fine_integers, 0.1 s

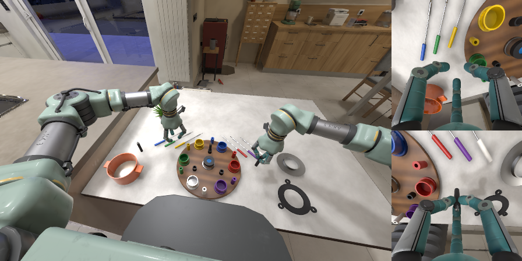R 480 -227 133, 0 1 -100, -46 -89 -1, 8, tips 0 -11 146, 10 6 146, -11 6 146. L 530 190 146, 0 0 -100, 11 -99 0, 34, tips 0 25 146, 21 -12 146, -22 -13 146. Base. Camera 106 13 666, 68 11 -73, 16 -99 0
47957,-22734,13261,-30475,7375,60,797,0,-1126,14571,1047,595,14601,-1099,625,14574,53006,18984,14603,-31337,-1685,-17,3354,0,2463,14624,2136,-1211,14609,-2172,-1263,14642,0,0,0

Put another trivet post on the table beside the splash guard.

49465,-28341,11811,-30507,7395,33,0,0,253,13792,-846,-401,13404,693,-367,13384,53744,12548,14870,-31375,-1687,-31,3374,0,2474,14624,2101,-1223,14604,-2104,-1212,14642,9,10,1
